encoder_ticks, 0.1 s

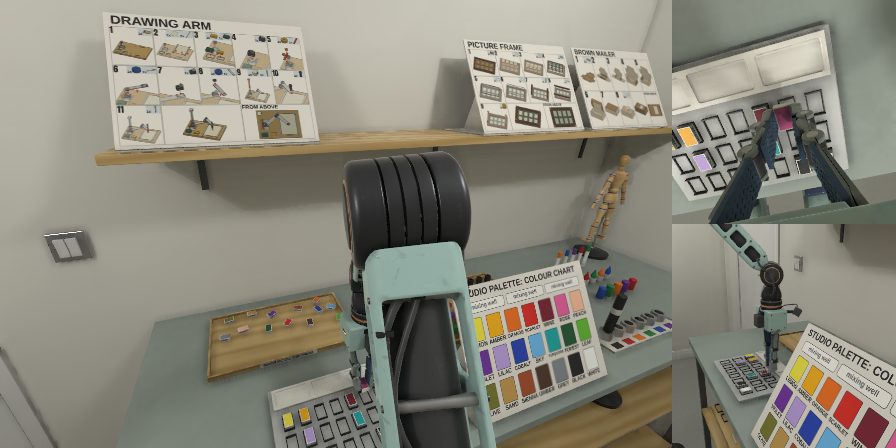R joints 4 25 -13 113 8 44 -23, 457 -116 69, -1 0 -100, 1 -100 0, 18. Torso joints 344. Base. Camera 8 104 667, 87 -30 -39, -33 -95 0
2095,2333,1897,3328,2138,2544,1791,18,344,0,0,2048

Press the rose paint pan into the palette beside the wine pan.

2103,2346,1898,3344,2143,2512,1785,8,344,0,0,2048
